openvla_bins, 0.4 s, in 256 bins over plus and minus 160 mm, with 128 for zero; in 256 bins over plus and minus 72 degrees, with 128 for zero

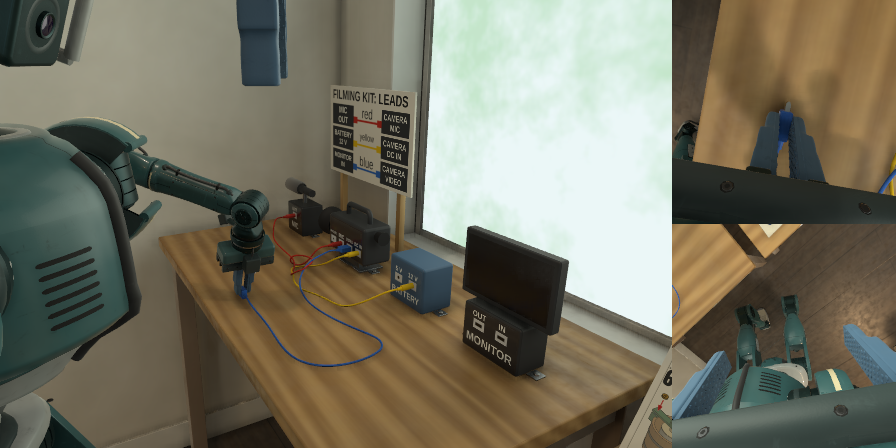R -45 -107 341, 0 95 31, 6 31 -95, 110. L -205 138 1125, -18 80 57, 87 -14 47, 11. Base. Camera 501, 0 -95 -31

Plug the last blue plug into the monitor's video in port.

128 128 128 128 128 128 255 133 126 130 114 120 151 17 128 128 128
